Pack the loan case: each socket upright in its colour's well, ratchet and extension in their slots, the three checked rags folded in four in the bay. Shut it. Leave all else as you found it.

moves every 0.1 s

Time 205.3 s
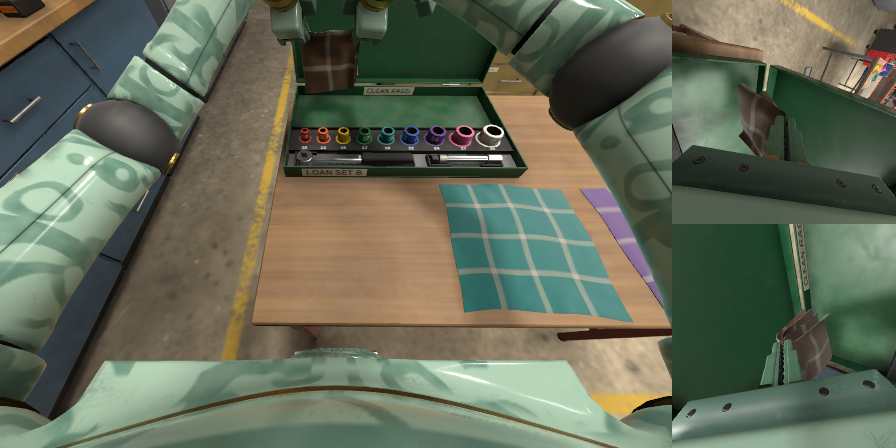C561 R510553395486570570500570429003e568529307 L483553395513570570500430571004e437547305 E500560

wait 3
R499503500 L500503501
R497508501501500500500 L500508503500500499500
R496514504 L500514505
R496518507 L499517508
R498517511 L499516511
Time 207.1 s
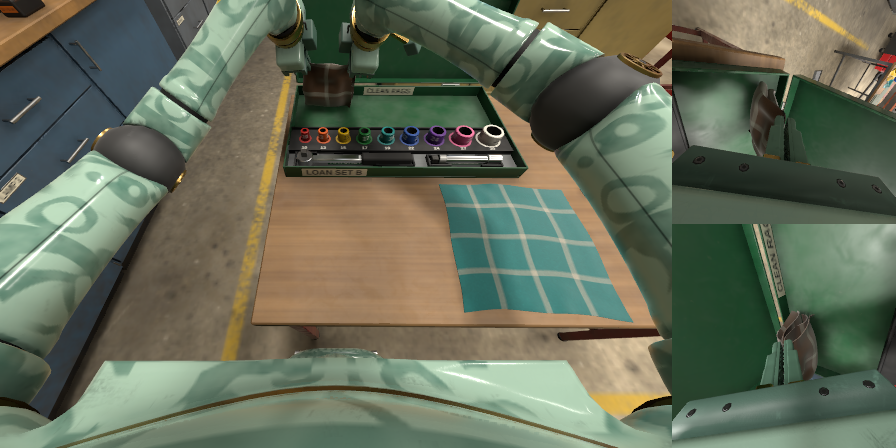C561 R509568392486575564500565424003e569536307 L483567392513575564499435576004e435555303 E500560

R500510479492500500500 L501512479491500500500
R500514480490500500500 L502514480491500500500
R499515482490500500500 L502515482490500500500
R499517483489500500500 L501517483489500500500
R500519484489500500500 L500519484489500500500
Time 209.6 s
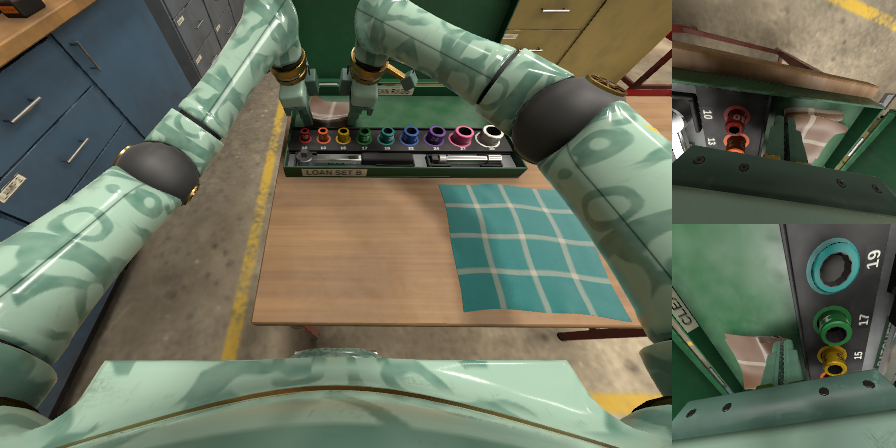C561 R509588373486596523500524403003e566541307 L483589373514596524500476597004e438559302 E500560

hold
R500499499500500500516 L500500499500500500516
hold
hold
hold
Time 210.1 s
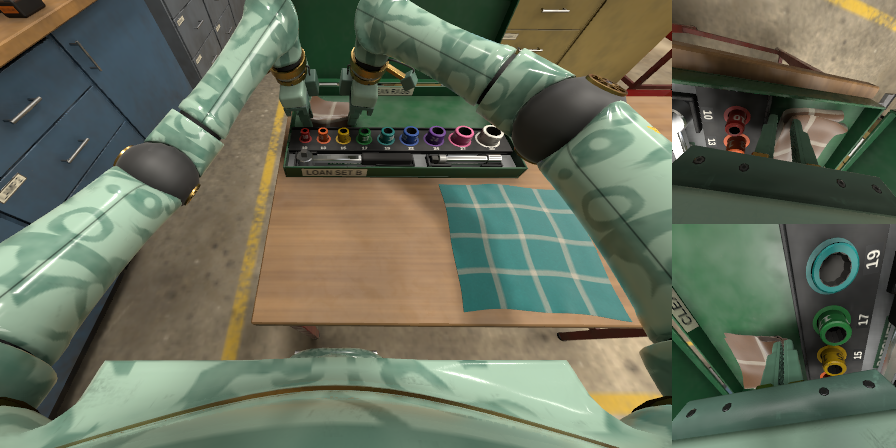C561 R509588373486596523500524403003e566541307 L483589372514596524500476597020e438560302 E500560

hold
hold
hold
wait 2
R500498499 L500497499
R500496499 L500494499
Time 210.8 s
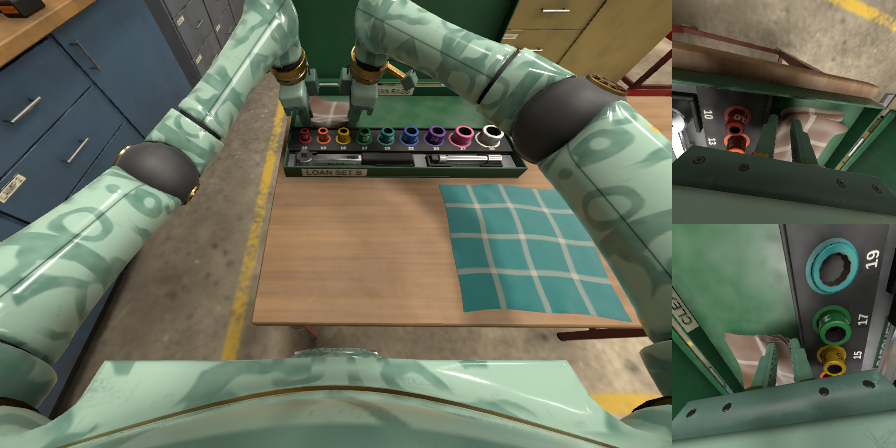C561 R509588373486596523500524403019e566541307 L483588372514596524500476597020e438559302 E500560

R500491499 L500490498
R500487499500499500505 L500487497500500500504
R501482498 L500482497
R502477496500500499507 L500477497500500500504
R505470494499501498500 L498468494499500501500
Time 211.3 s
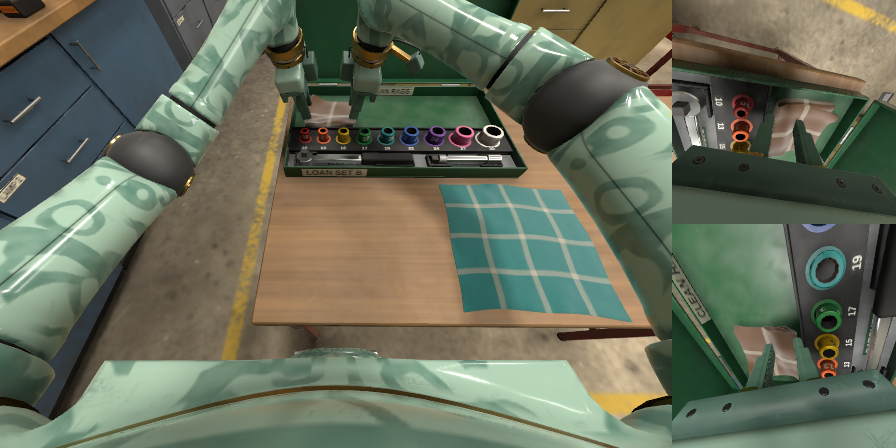C561 R510579372487596523501524403028e567537307 L483579371514596524500476597027e438556303 E500560

R507464491497501498503 L495461492498500503503
R506468492497500498500 L494465492498500503500
R503477493498500498500 L495477494498499502500
R501488496 L497489496
L499495498499500500500
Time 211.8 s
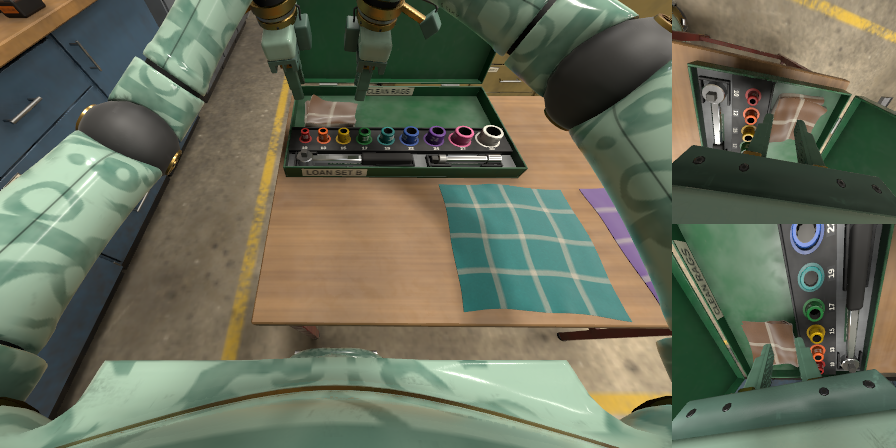C561 R512568369490597520501520402031e567529307 L481567368510597521500479598030e437547305 E500560

L500498499
hold
hold
hold
R501498495 L500500494499500501500
R503498489499501500505 L498500488499500501505
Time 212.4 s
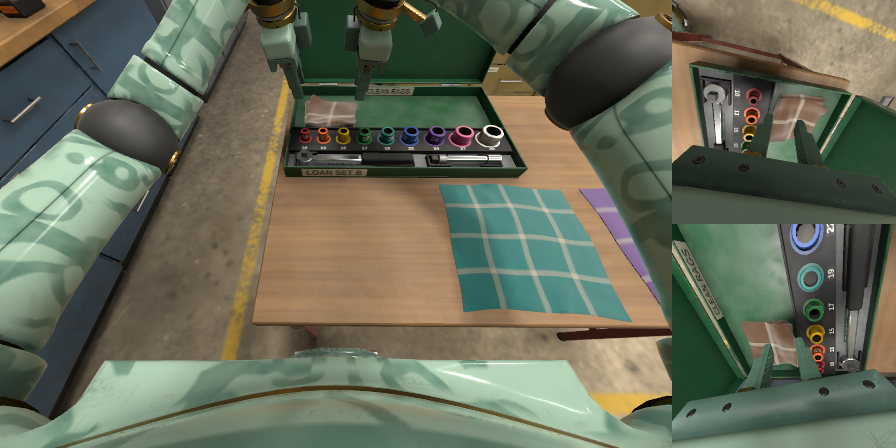C561 R512568368490597520501520402031e568529307 L481567368510597520500479598030e437547305 E500560

R507498478498501499500 L496499479498500501500
R509498468497500498500e526493496 L494497471497500501500e471494499
R511496461496500498500 L492497463496500502500e465489498
R512495456495501498500 L491498459495500502500e463486495
R512496454495501498500 L491498456494500501500
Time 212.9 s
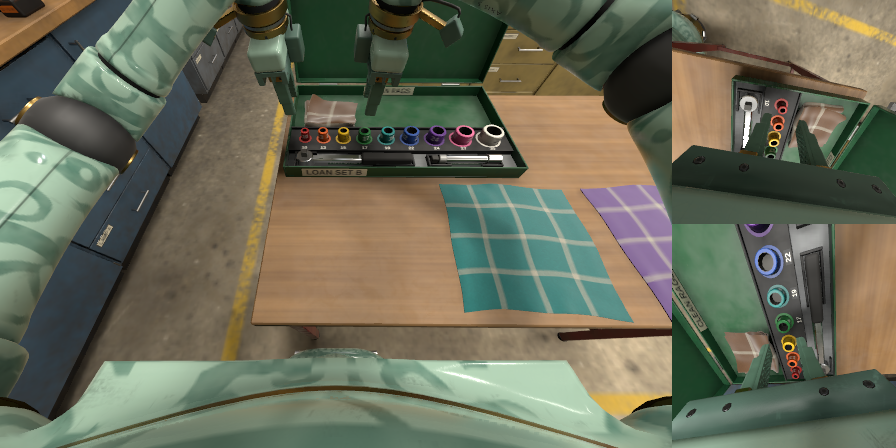C561 R517566352492598516500516401036e580526304 L478566353507598516501483599035e423544303 E500560

R511498452495501498500 L491498453494500501500
R510499451494501498500 L491499452494501502500
R510499450494501498500 L492501452494501502500
R509502448495501498500 L493502452495501502500e479491492
R508505447495501498500 L494502451495501502500e482492493
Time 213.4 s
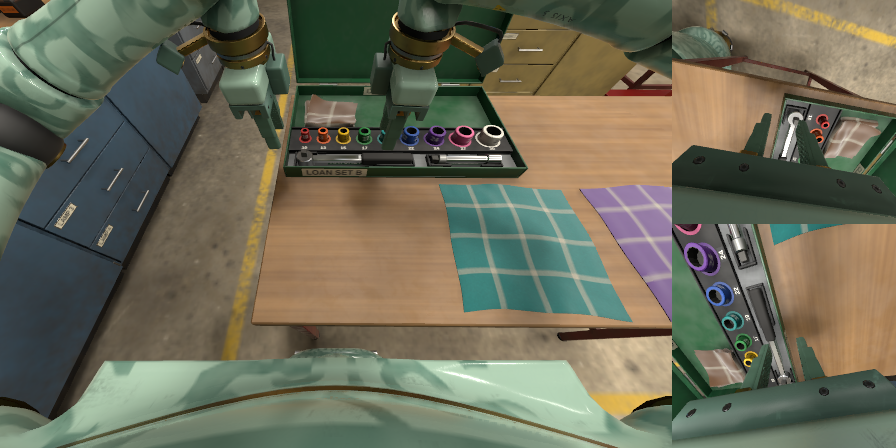C561 R523566327496600509498509400036e593520299 L474567329505600509502491600035e408538299 E500560

R509507448495501498500 L494504451496501502500e484493493
R510508449496502498500 L494507450496501502500e486494493
R509510449496502499500 L494509451496502502500
R506512449496502499500 L495512453496502502500
R504514451496502498500 L496515456496502502500
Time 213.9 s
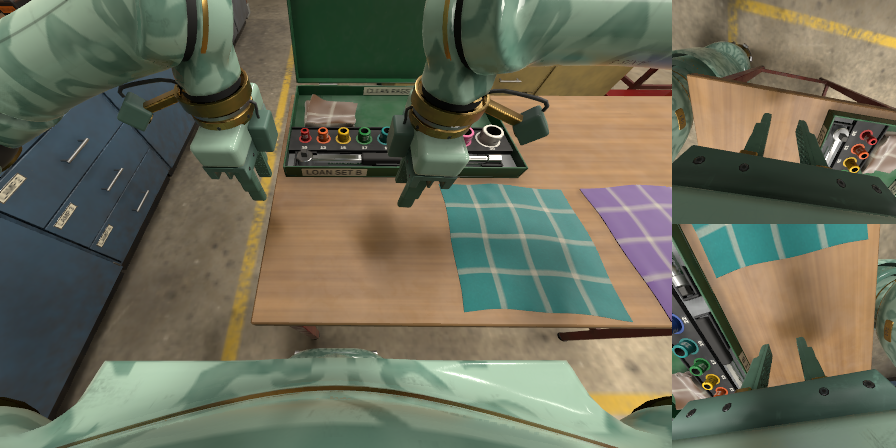C561 R527571301498600503495503400036e600518295 L471571304501600503505497600035e401536296 E500560

R504514455 L498515460
R503511465498501499500 L499512469498501501500e500506499
R501507477498501499500 L500508479498501501500e501506500
R500503489 L500504490
hold
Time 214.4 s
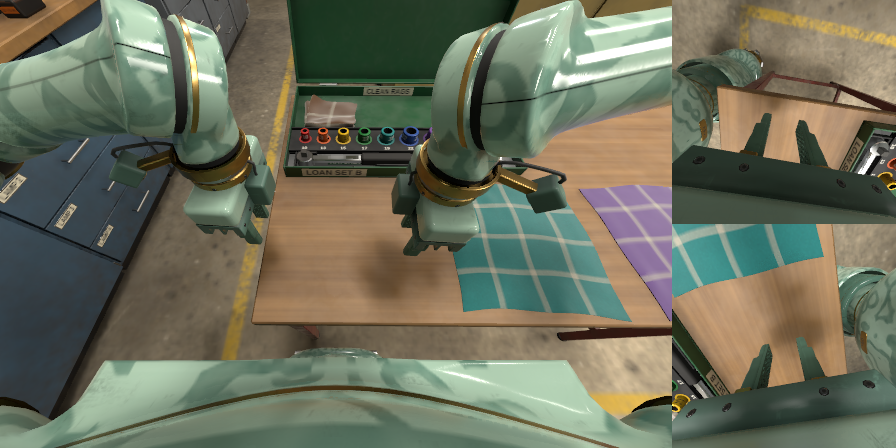C561 R528576286500600500493500400036e599517295 L470576291500600500507500600035e400538295 E500560

R500500499
hold
hold
B499496500
B497490500
B495482500
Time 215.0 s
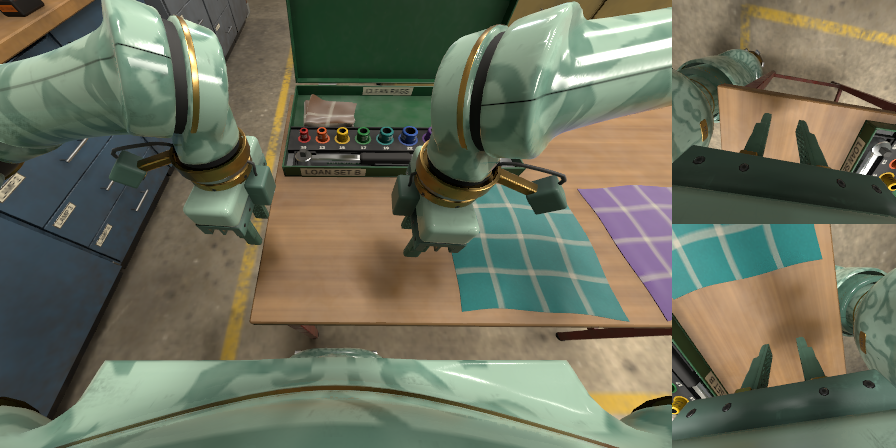C561 R528576286501600500493500400036e600517295 L471577290500600500507500600035e401538295 E500560

L502499498 B494474499
B492467499
B490461499
B488455499
B487450499
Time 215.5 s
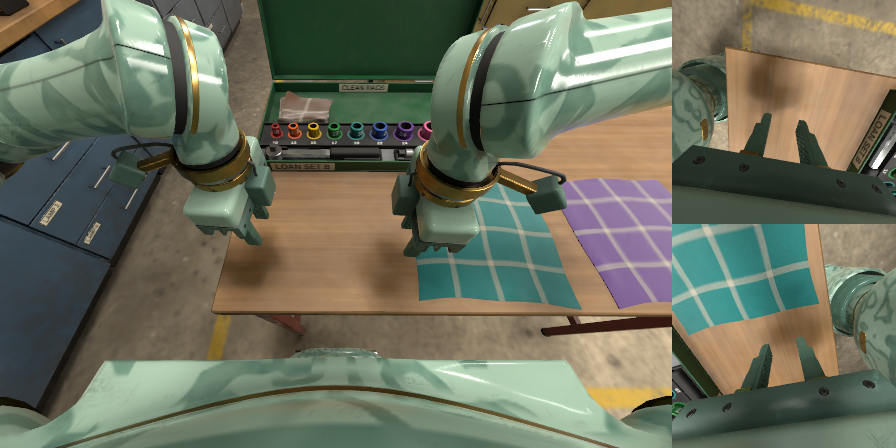C561 R528576286501600500493500400036e600517295 L471577290500600500507500600035e401538295 E500560

B487447499
B486444498
B485442498
B485442499
R500499499 B485443499
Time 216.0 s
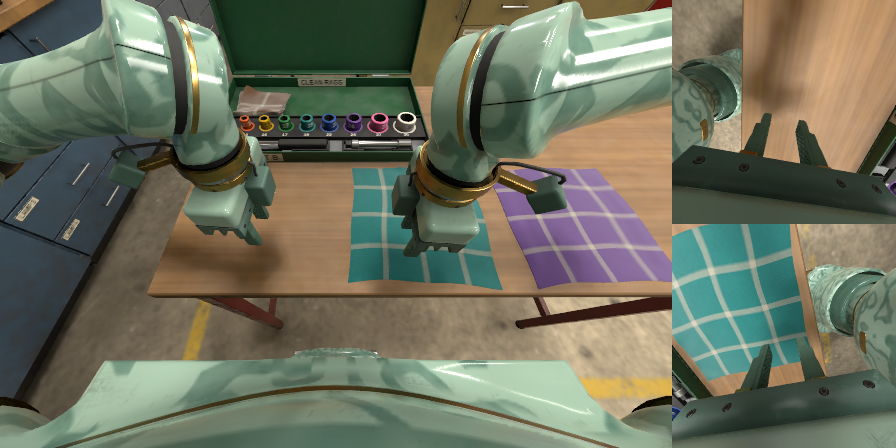C561 R528576286500600500493500400036e599517295 L470576290500600500507500600035e400538295 E500560

B486444499
B487447499
B488451499
B488456499
B490462499
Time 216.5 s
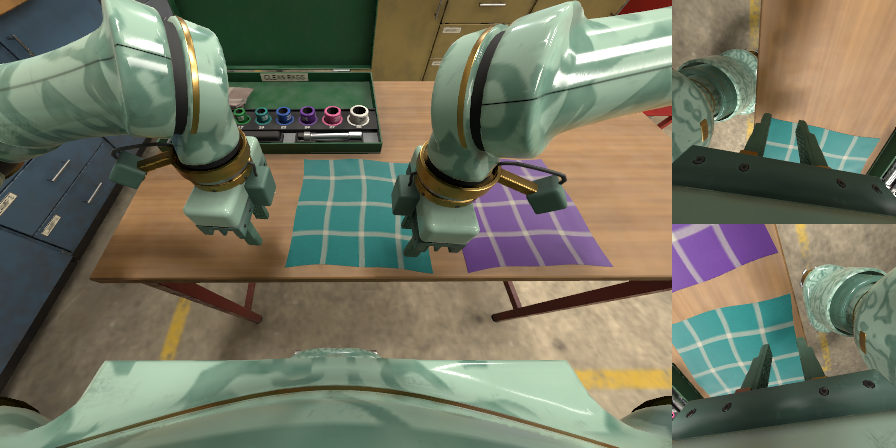C561 R528576286500600500493500400036e599517295 L470576290499600500507500600035e400538295 E500560

B492469499
B494476499
B496483499
B498491500
hold
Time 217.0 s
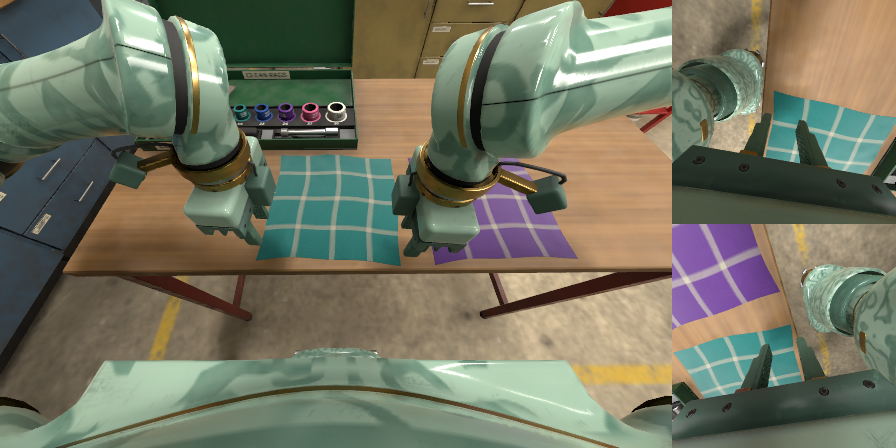C561 R528576286500600500493500400036e599517295 L470576290499600500507500600035e400538295 E500560

hold
hold
hold
hold
hold
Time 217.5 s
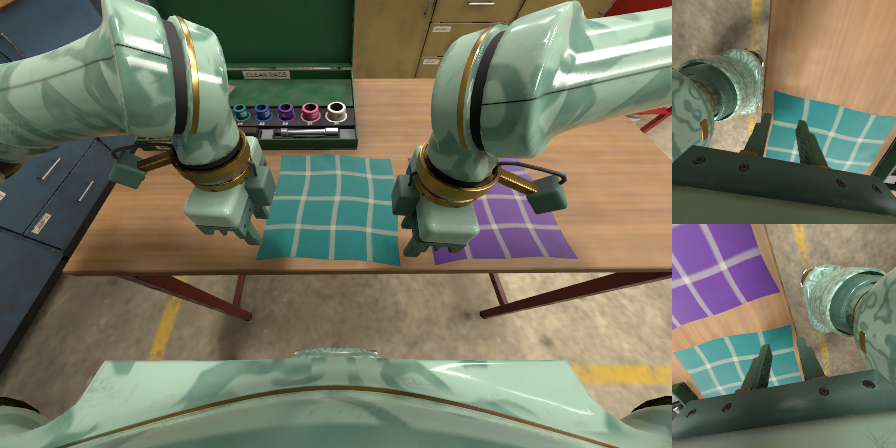C561 R528576286500600500493500400036e599517295 L470576290500600500507500600035e400538295 E500560

R499506500 L498506499
R499514501 L497515499
R497527502500499500500 L497527498500499500500
R496535502 L497535498
R497532501 L497531498
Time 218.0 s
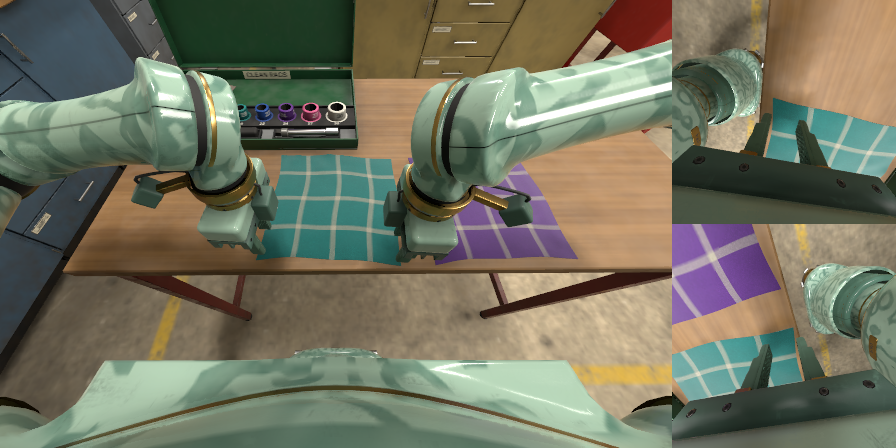C561 R527586287501600500494500400036e598525297 L469587290500600499506501600035e399547293 E500560

R499523499 L498521499e497523493
R500516498 L500513498
R499511498 L501510498
R499507499 L500507498
R499505499 L499505499
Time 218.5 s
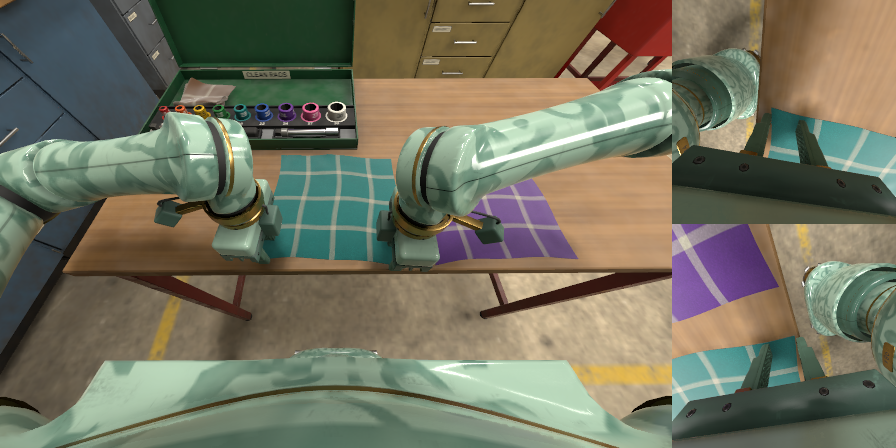C561 R526594287500600500494500400036e597531298 L469594289500600500506500600035e398555291 E500560

R500504499
R500503498 L500502500
hold
R500503499499499500500
hold
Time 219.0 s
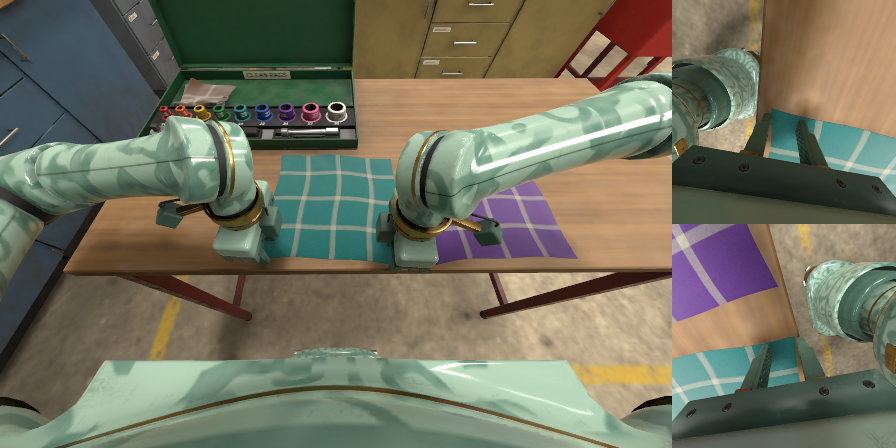C561 R526595287500600501494501400036e597532299 L469595289500600500506500600035e398555291 E500560

hold
R499503499499500500490 L499502500500500499490
R500503499499500500490 L499502500500500499490
R500503498498500500490 L500502500500499500490
R500503498498500500490 L500502500500499501490
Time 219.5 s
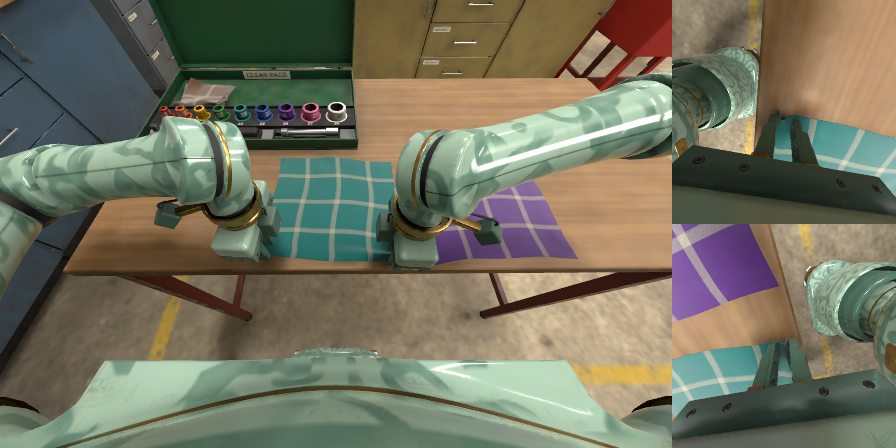C561 R526595287500600501494501400017e597532299 L469595290500600500505500600020e398555290 E500560

R500503498499500500492 L500502499499500500490
R500503498499500500492 L500502499499500500492
R500503498499500500494 L500502499500500500495
L500502500500500500495
hold
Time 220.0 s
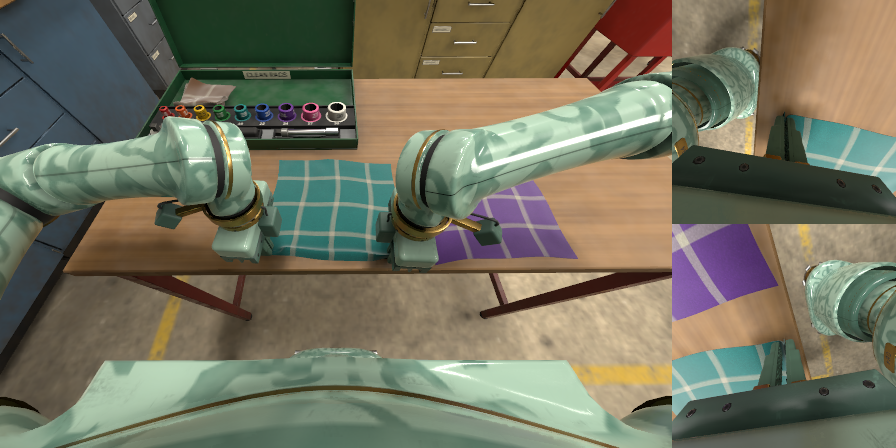C561 R526595287500600501494501400008e597532299 L469595289500600500506500600003e398555290 E500560

hold
R501503499499500500495
hold
hold
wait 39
R501498500 L500497501500500501500
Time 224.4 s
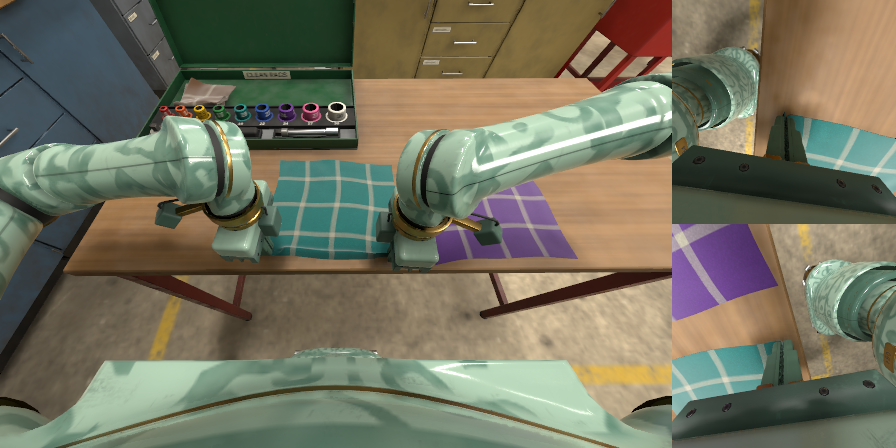C561 R526595287500600501494501400003e597532299 L469595289501600500505500600003e398555290 E500560

R501492501498499499500 L500491502
R500484506 L500483506
R500479509 L500478509
R501478512 L500479512
R502479513e504490496 L501481513e503487504
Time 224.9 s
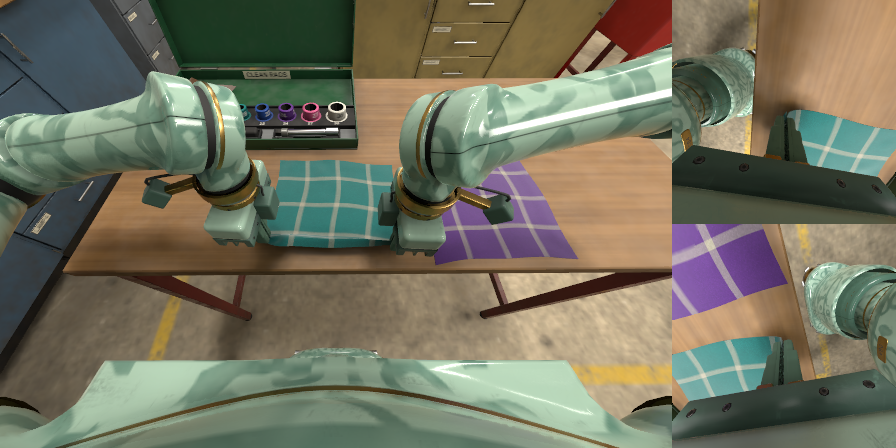C561 R526587290500600499495499400003e598526298 L469587293500600500505500600003e398547293 E500560

R502482514499500500500 L501483514499500501500e504489505
R502484516498500500500 L502483515498500501500
R501486517497500500500 L502484517496500500500
R501486517496500500500 L502484519495500500500
R500487518495500500500 L501486520495500500500
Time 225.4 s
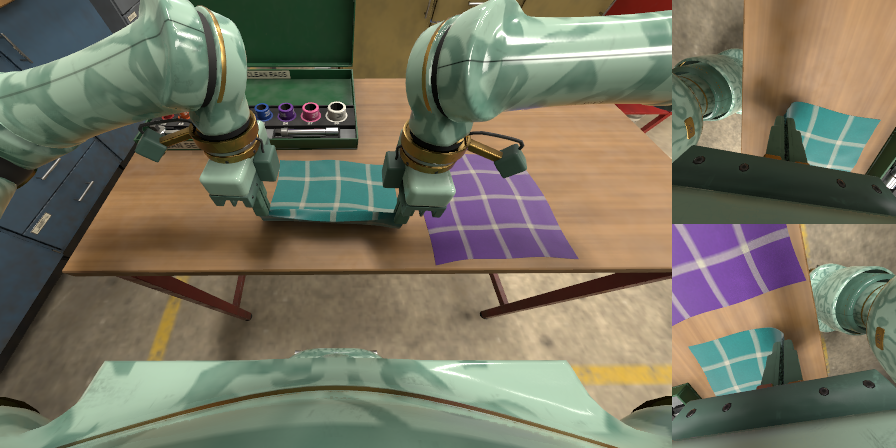C561 R527578299500600494495494400003e599522296 L470578301500600494505506600003e400541295 E500560

R500488520494500500500 L501487523495500501500
R501491523493500500500 L501490524494500501500
R502493525493500500500 L501494525494500501500e509489505
R502498526494500501500 L501499526494500500500
R502503526494500500500 L501503526493500500500
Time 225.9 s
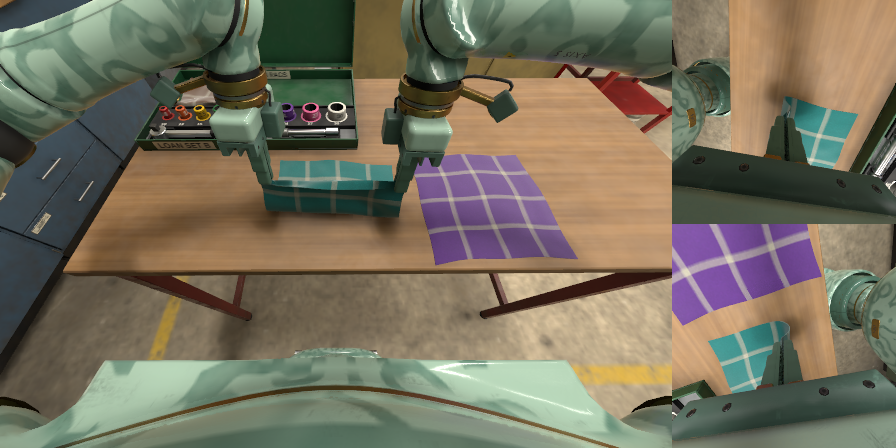C561 R527574311499598482495482402003e596522298 L470574314499599483505517598003e405536298 E500560

R502507526494500500500 L501508526493500501500
R502508527494501500500 L501511525494500501500
R502510525494501500500 L501512523495500500500e514500506
R502512523494500500500 L501513522495500500500
R502515522495500500500 L500514523495500501500
